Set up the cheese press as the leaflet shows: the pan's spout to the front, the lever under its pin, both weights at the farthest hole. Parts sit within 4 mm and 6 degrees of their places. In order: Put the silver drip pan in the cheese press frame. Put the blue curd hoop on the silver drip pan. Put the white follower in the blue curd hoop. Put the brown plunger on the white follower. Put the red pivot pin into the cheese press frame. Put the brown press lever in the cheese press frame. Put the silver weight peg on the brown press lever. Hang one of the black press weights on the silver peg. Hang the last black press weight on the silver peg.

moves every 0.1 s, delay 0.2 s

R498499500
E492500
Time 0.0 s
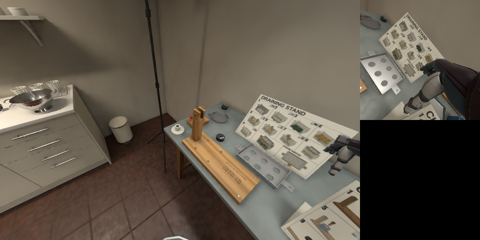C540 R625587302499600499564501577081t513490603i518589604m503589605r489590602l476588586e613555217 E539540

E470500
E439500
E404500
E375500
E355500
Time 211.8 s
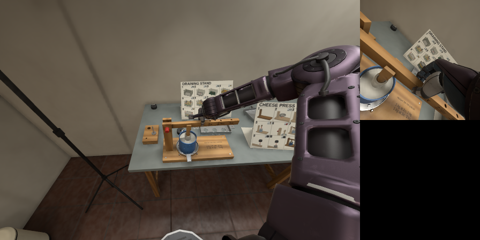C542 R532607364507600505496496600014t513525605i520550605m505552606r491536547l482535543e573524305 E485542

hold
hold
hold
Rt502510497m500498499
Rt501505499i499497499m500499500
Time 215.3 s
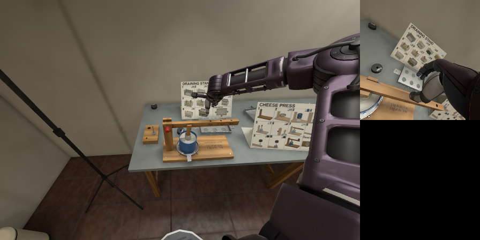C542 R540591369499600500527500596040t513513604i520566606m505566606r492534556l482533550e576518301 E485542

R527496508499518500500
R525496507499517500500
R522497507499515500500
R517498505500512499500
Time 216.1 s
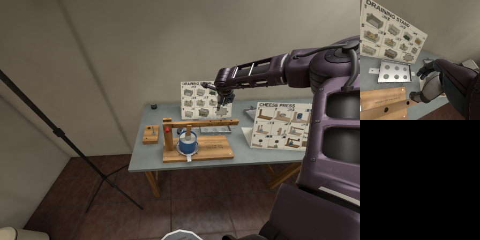C542 R556589374499600498559502581040t513513604i520566606m505566606r492534556l482533550e575519301 E485542

hold
hold
B500501500
B503508502
B506518505
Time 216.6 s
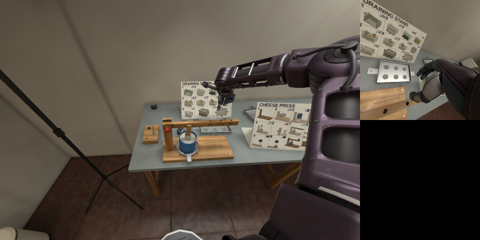C542 R556589374499600499560502580040t513513604i520566606m505566606r492534556l482533550e575519301 E485542

B510531508
B514542510
B517551512
B520558514
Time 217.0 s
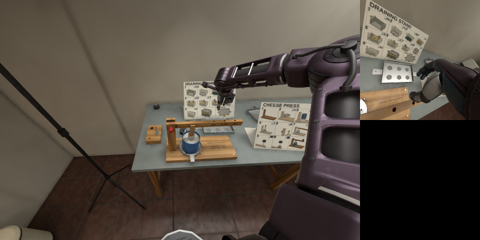C542 R555589374499600499560502580040t513513604i520566606m505566606r492534556l482533550e573519302 E485542

B521562516
B522566516
B521566516
B520564516
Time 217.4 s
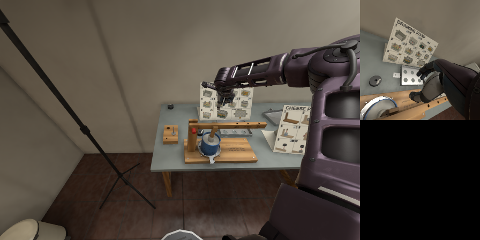C542 R556589374499600499560502580040t513513604i520566606m505566606r492534556l482533550e575519301 E485542

B519558515
B517552513
B514542510
B511532508
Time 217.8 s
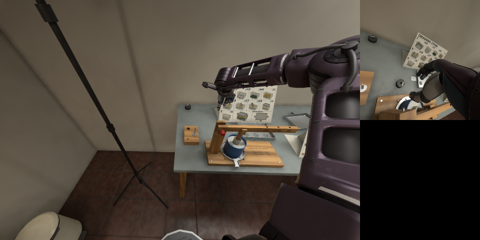C542 R557589374499600499560502580040t513513604i520566606m505566606r492534556l482533550e577519301 E485542

B507519505
B503508502
hold
hold
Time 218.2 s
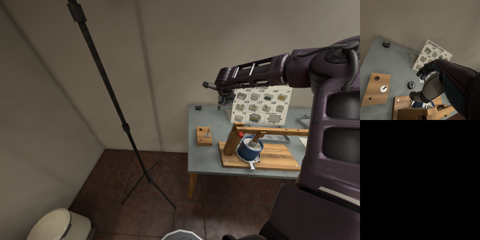C542 R557589374499600499560502580040t513513604i520566606m505566606r492534556l482533550e577519301 E485542

hold
hold
hold
hold
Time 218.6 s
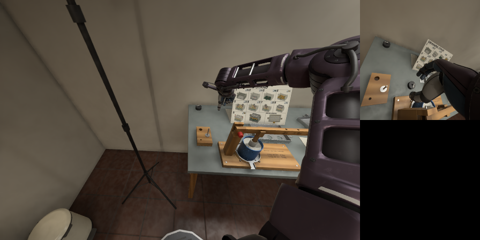C542 R556589374499600499560502580040t513513604i520566606m505566606r492534556l482533550e575519301 E485542

hold
hold
E490500
E465500
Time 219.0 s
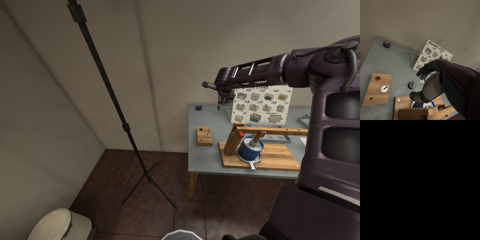C542 R556589374499600499560502580040t513513604i520566606m505566606r492534556l482533550e575519301 E485542

E436500
E416500
E418500
E441500
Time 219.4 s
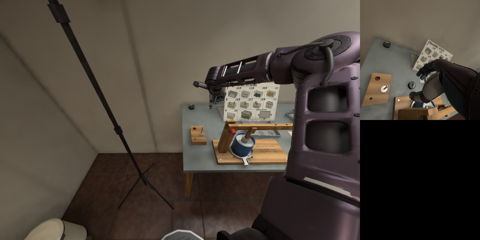C542 R534589381499600498547502588040t513513604i520566606m505566606r492534556l482533550e564519311 E476542

hold
R499499498
hold
hold
